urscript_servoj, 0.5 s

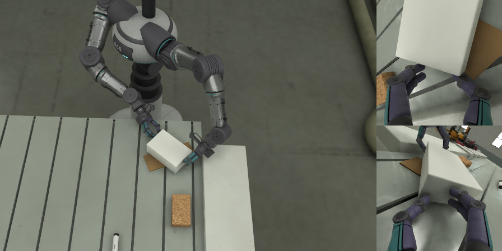R joints 68 -23 80 73 10 21 -56, 232 313 29, 16 95 -28, 87 -1 48, 24, tips 0 -18 96, 8 18 97, -8 16 96. L joints 165 49 -62 90 35 -53 -88, 221 476 35, 50 -29 -82, -87 -21 -45, 35, tips 0 23 96, 8 -24 96, -8 -23 97. Torso joints 195. Camera 880 985 1447, -44 -36 -82, -70 71 7
servoj([1.1828, -0.3938, 1.3927, 1.2824, 0.1692, 0.3608, -0.9697]) # right
rq_move(183) # right
set_thumb([0.000, -0.018, 0.096]) # right
set_index([0.008, 0.018, 0.097]) # right
set_middle([-0.008, 0.016, 0.096]) # right
servoj([2.8875, 0.8588, -1.0740, 1.5777, 0.6086, -0.9201, -1.5366]) # left
rq_move(147) # left
set_thumb([0.000, 0.023, 0.096]) # left
set_index([0.008, -0.024, 0.096]) # left
set_middle([-0.008, -0.023, 0.097]) # left
set_torso([0.195])

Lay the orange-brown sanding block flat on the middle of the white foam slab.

servoj([1.2799, -0.1574, 1.4347, 1.6726, 0.2064, 0.5052, -0.9519]) # right
rq_move(186) # right
set_thumb([0.000, -0.017, 0.096]) # right
set_index([0.008, 0.017, 0.096]) # right
set_middle([-0.008, 0.016, 0.097]) # right
servoj([2.7884, 0.7167, -1.1912, 1.5179, 0.7556, -1.0858, -1.7112]) # left
rq_move(36) # left
set_thumb([0.000, 0.043, 0.096]) # left
set_index([0.008, -0.042, 0.096]) # left
set_middle([-0.008, -0.042, 0.096]) # left
